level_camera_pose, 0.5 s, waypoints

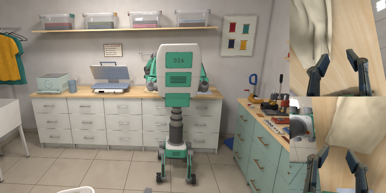R 331 711 2585, 0 100 0, 26 0 97, 40. L 24 711 2671, 0 100 0, -30 0 -95, 40. Base. Camera 827, -1 31 95, 100 2 0
R583678896500600500526500597040 L506678918500600500470500405040 B500500500

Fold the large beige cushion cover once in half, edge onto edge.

R574687891500600500547500588040 L503687929500600500443500418040
